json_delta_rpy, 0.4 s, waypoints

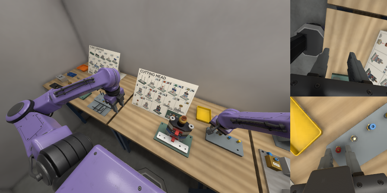R 567 -219 60, 29 -14 -95, -42 -91 0, 30. L 336 335 201, 0 0 -100, 100 0 0, 42. Base. Camera 120 39 652, 59 33 -73, 49 -87 0

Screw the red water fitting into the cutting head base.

{"right": {"position": {"x": 1.4, "y": 1.2, "z": -24.7}, "rotation": {"roll": 0.1, "pitch": -0.1, "yaw": 0.0}}, "left": {"position": {"x": -0.1, "y": 0.0, "z": -0.2}}, "base": {"forward": 0.1, "left": 0.0, "turn_left": 0.0}}
